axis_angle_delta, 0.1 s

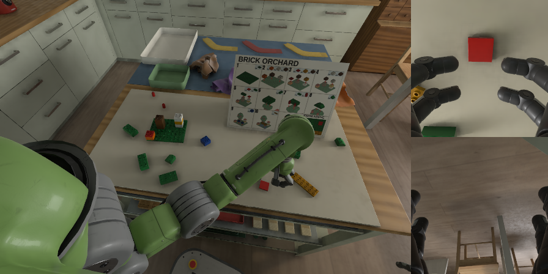R 306 -528 824, 3 -21 -98, 99 12 0, 126, tips 18 -74 147, 18 74 147, -18 74 147, -18 -74 147. L 456 -55 902, 0 1 -100, -4 100 1, 41, tips 18 29 130, 18 -29 131, -18 -28 130, -18 29 130. Base. Head 24 52. Camera 101 28 1511, 56 25 -79, 40 -92 0

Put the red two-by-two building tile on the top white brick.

right position: 0.0 0.0 0.0; rotation: -0.86 0.51 0.03 0.1; index: 0.0 0.0 0.0; middle: 0.0 0.0 0.0; ring: 0.0 0.0 0.0
left position: 0.1 0.0 -0.3; gripper: 4.2; thumb: 0.0 0.0 0.0; index: 0.0 -0.1 0.0; middle: 0.0 0.0 0.0; ring: 0.0 0.0 0.0
base: 0.0 0.0 0.0
head: 0.1 0.0
